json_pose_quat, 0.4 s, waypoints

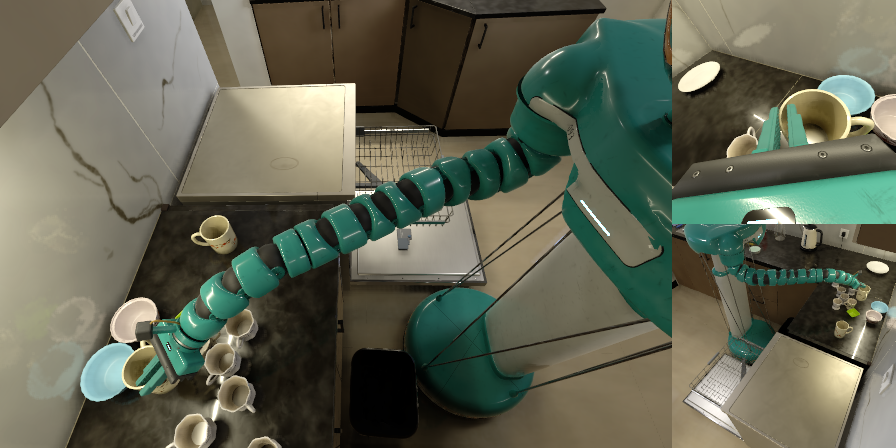R 901 278 1002, 67 59 -46, 66 -75 0, 11. Camera 494 342 1668, 7 -54 -84, -100 -3 -6
{"arm": {"position": [0.901, 0.278, 1.002], "rotation": [0.186, -0.798, -0.301, -0.488], "gripper": 0.011}}

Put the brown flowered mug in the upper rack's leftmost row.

{"arm": {"position": [0.902, 0.277, 1.097], "rotation": [0.185, -0.797, -0.301, -0.489], "gripper": 0.000}}
